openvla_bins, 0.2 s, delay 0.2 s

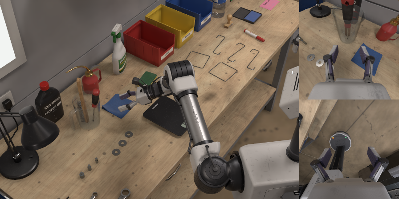R 618 -193 1691, 1 71 71, 99 -10 9, 96. L -122 14 1902, -89 31 34, 2 -71 70, 60. Camera 1479, -1 -71 -71

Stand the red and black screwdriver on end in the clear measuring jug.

128 128 128 128 128 128 255 130 123 123 128 128 128 160
